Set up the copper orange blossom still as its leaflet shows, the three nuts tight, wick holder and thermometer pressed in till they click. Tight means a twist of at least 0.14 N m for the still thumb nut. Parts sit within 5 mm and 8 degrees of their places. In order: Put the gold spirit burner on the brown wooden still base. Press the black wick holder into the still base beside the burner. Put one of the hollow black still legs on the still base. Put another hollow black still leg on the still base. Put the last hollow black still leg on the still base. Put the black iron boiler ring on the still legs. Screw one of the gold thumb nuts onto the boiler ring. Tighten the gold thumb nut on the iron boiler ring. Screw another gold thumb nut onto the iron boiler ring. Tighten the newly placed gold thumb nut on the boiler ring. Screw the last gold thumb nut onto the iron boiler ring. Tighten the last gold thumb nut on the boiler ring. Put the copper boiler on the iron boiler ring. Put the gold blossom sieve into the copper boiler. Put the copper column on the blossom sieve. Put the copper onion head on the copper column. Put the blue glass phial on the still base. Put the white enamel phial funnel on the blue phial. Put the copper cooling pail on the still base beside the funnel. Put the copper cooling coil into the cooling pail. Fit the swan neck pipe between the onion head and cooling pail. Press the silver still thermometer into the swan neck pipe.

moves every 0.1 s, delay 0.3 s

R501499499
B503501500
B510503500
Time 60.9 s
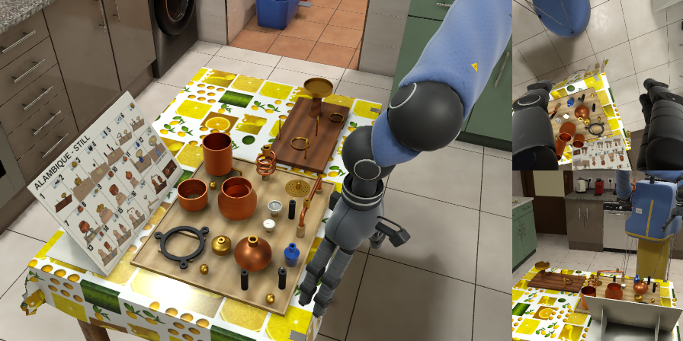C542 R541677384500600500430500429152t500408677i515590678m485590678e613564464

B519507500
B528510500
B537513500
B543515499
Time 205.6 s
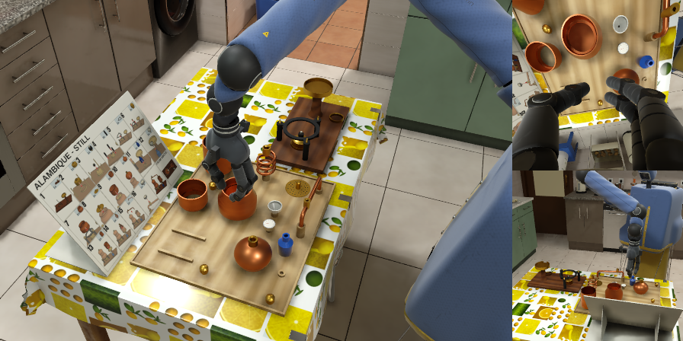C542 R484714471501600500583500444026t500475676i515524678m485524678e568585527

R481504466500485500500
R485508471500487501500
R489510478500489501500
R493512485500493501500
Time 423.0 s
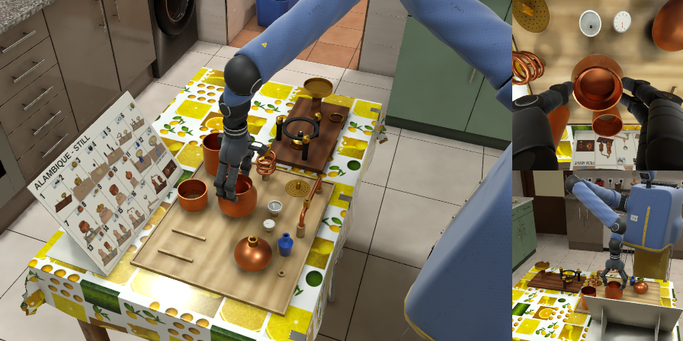C542 R489734498500600500458500409076t500449677i515548678m485547678e575600546

R499464499e508482495
R500465499e508483495
R501467501e508483496
R504471504e510485499
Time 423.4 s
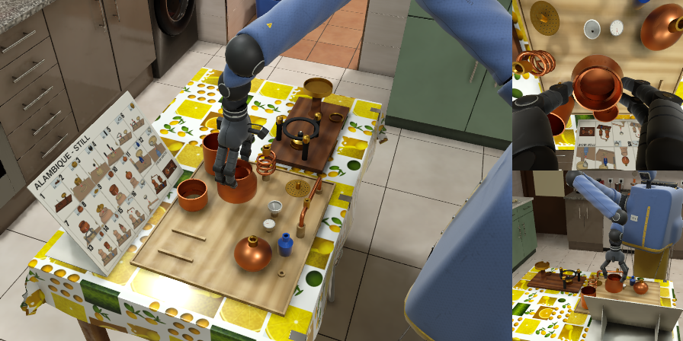C542 R489720499499600500458500409076t500449677i515548678m485547678e579592544

R507473508e513487502
R510478512e515491505
R512481516e517492507
R516487522e520494512
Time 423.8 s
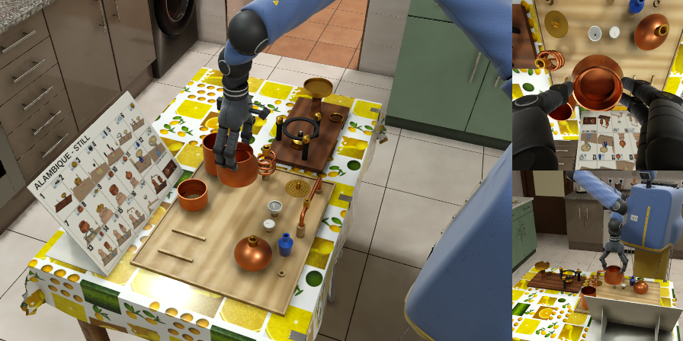C542 R490707500499600500458500409076t500449677i515548678m485547678e584583543

R521493527e523497515
R524496532e527499518
R525498533e527501518
R524498533e527501517
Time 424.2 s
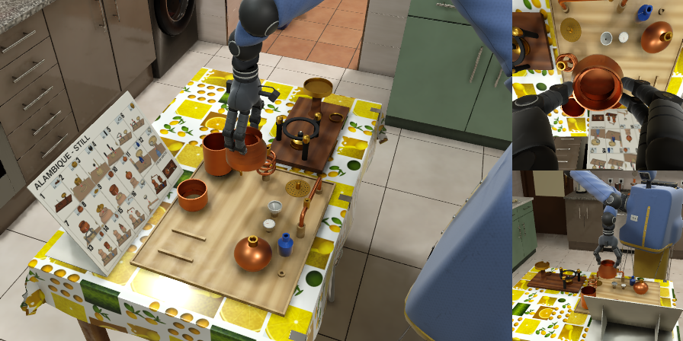C542 R496701509499600500458500409076t500449677i515548678m485547678e593579547

R523498533e526501516
R524498534e527501515
R524497533e527502514
R525498533e528502514
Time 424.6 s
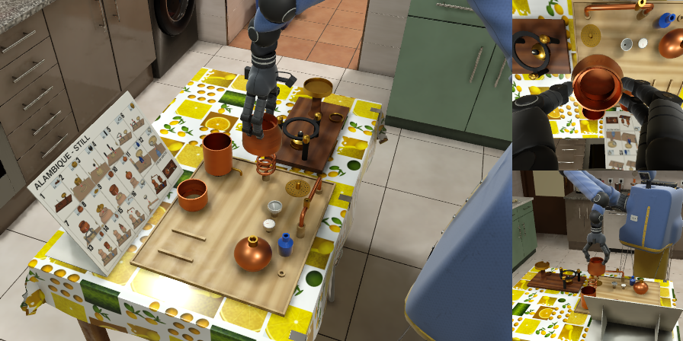C542 R507701525499600500458499409076t500449677i515548678m485547678e606578555

R525498532e527502513
R525497532e526502511
R525497532e526503510
R524497531e526503510
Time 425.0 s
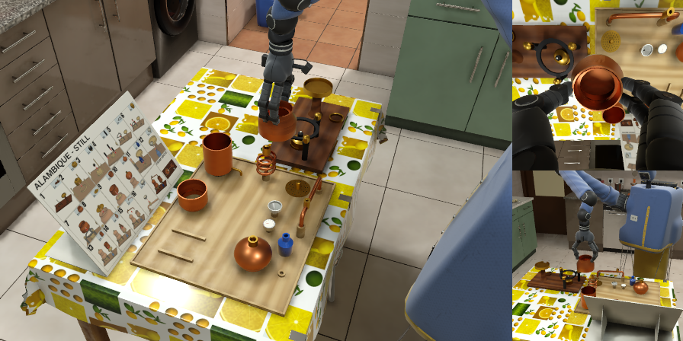C542 R517701538499600500458499409076t500449677i515548678m485547678e620579561

R524497530e525503509
R522499528e522504508
R519502524e517505507
R512505516
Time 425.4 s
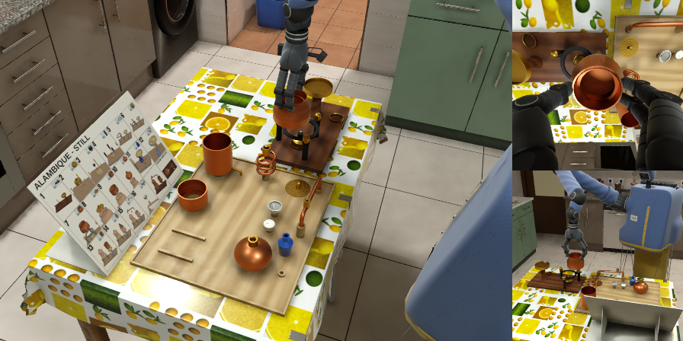C542 R529700555499600500458499409076t500449677i515548678m485547678e632579566

R507508509
R504511504
R502513501
R501510500
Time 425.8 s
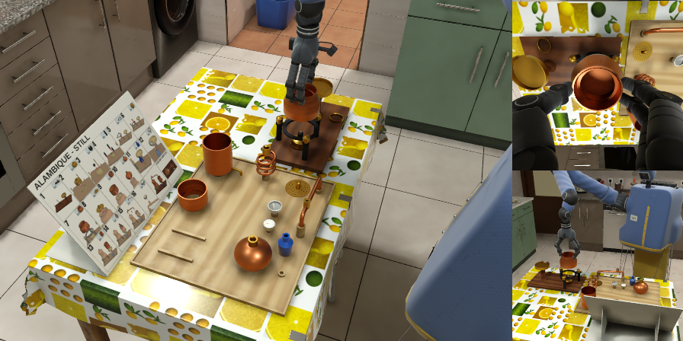C542 R537703565500600500458499409076t500449677i515548678m485547678e641581569

R500505499
R500501499
hold
hold
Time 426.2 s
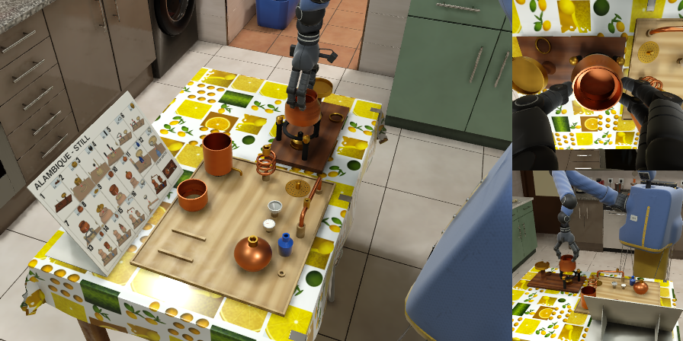C542 R537709566500600500458500409076t500449677i515548678m485547678e641584571

hold
R500501498
R500505499
R499509499e497515507
R499512499e498523512
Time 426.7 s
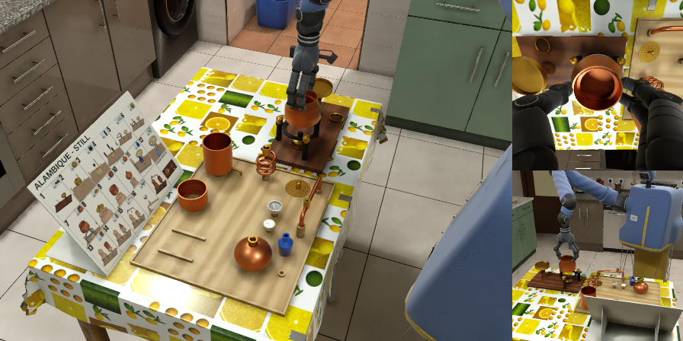C542 R537709566500600500458500409076t500449677i515548678m485547678e641585571

R500511499e498519510
R500508499
R500504498
R500502498
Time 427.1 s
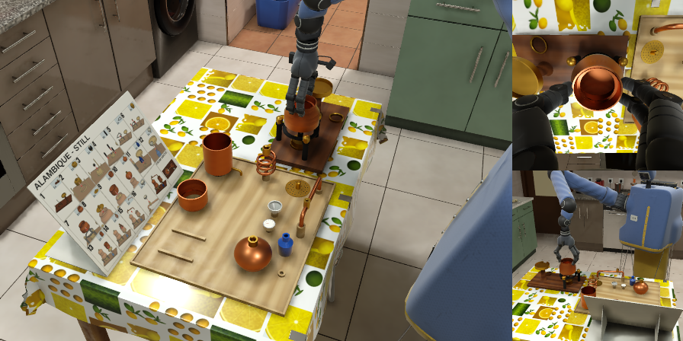C542 R537715566500600500458500409076t500449677i515548678m485547678e640590574

R500502499
R500502499
R500501499
R500501498
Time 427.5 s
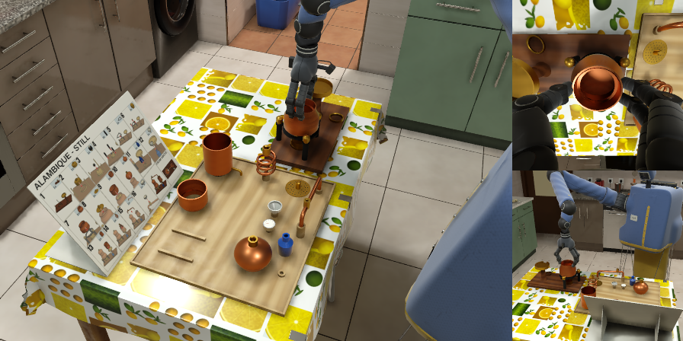C542 R537718566500600500458500409076t500449677i515548678m485547678e639593576

hold
hold
R500499498
R501500498
